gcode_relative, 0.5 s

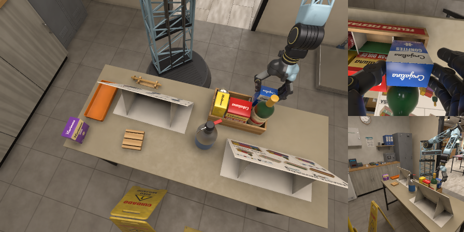R 716 108 194, 12 -18 -98, 67 74 -5, 73, tips 0 -44 175, 30 63 178, 0 52 179, -30 51 179. Camera 937 -462 1003, -36 15 -92, 46 89 -4

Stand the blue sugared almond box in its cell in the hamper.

G91 G1 X0.9 Y7.9 Z-15.7 A0.4 B-0.2 C0.0 S58.0
